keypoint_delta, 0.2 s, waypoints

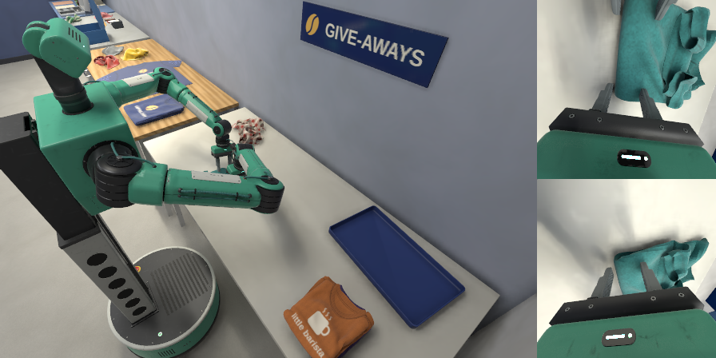R -161 910 939, -27 96 10, -81 -17 -56, 50. L -229 911 1047, -2 96 -28, -86 -17 -49, 50. Base. Camera 950, 0 69 73, 100 0 0

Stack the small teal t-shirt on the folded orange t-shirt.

R500504500 L500504500
